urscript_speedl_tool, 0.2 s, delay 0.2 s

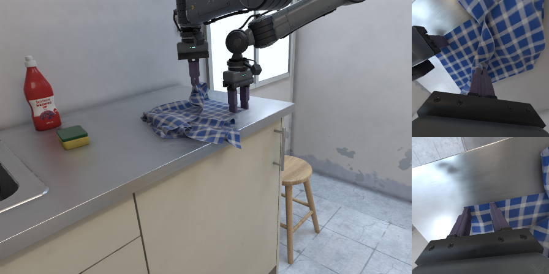R 92 280 928, 0 100 0, -74 0 -67, 44. L -47 186 938, 0 100 0, -99 0 -10, 2. Base. Camera 1203, -2 38 93, 100 7 0

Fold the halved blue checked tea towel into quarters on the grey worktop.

speedl(in_tool([0.000, 0.000, 0.000, 0.00, 0.00, 0.00]), a=5) # right
rq_move(161) # right
speedl(in_tool([0.000, 0.000, 0.000, 0.00, 0.00, 0.00]), a=5) # left
rq_move(252) # left
set_base([0.000, 0.000, 0.00])
